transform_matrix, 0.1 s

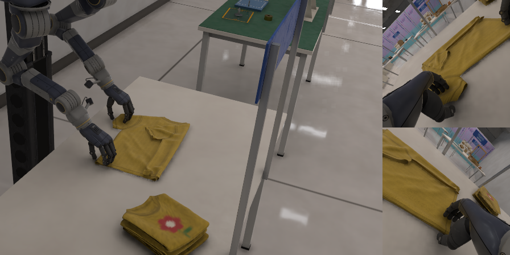R 333 -174 16, 6 0 -100, 99 10 6, 42, tips 16 18 124, 21 75 125, 4 76 126, -12 76 121, -28 78 109. L 236 107 16, 5 -1 -100, -99 -9 -5, 42, tips 15 -19 124, 21 -76 125, 4 -75 125, -13 -76 122, -28 -78 110. Base. Camera 1128 -1479 1051, -29 81 -50, 91 40 11
right matrix: -0.104 0.993 0.059 0.333 0.994 0.105 -0.003 -0.174 -0.010 0.058 -0.998 0.016; gripper: 0.042; thumb: 0.016 0.018 0.124; index: 0.021 0.075 0.125; middle: 0.004 0.076 0.126; ring: -0.012 0.076 0.121; little: -0.028 0.078 0.109
left matrix: 0.094 -0.994 0.048 0.236 -0.995 -0.095 -0.010 0.107 0.014 -0.047 -0.999 0.016; gripper: 0.042; thumb: 0.015 -0.019 0.124; index: 0.021 -0.076 0.125; middle: 0.004 -0.075 0.125; ring: -0.013 -0.076 0.122; little: -0.028 -0.078 0.110
base: 0.000 0.000 0.000

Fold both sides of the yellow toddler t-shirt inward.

right matrix: -0.105 0.993 0.060 0.333 0.994 0.106 -0.004 -0.174 -0.010 0.060 -0.998 0.013; gripper: 0.035; thumb: 0.015 0.022 0.124; index: 0.021 0.071 0.125; middle: 0.004 0.071 0.126; ring: -0.012 0.072 0.121; little: -0.028 0.073 0.109
left matrix: 0.094 -0.994 0.049 0.237 -0.995 -0.095 -0.008 0.107 0.012 -0.048 -0.999 0.014; gripper: 0.035; thumb: 0.015 -0.022 0.125; index: 0.021 -0.071 0.125; middle: 0.004 -0.071 0.125; ring: -0.013 -0.071 0.122; little: -0.028 -0.075 0.109
